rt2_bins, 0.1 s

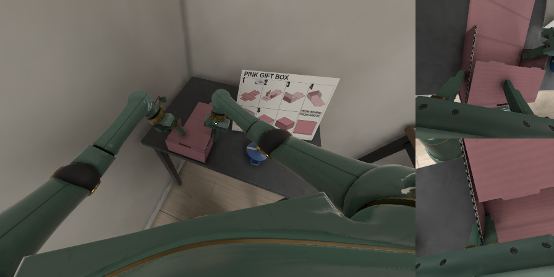R 491 -117 877, -29 19 -94, 52 85 1, 2. L 521 59 940, -2 -41 -91, -54 -76 35, 74. Base. Camera 106 -13 1461, 56 -11 -82, -19 -98 0

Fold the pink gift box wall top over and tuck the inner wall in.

0 128 128 128 128 128 128 252 128 128 126 134 128 130 83 128 128 128
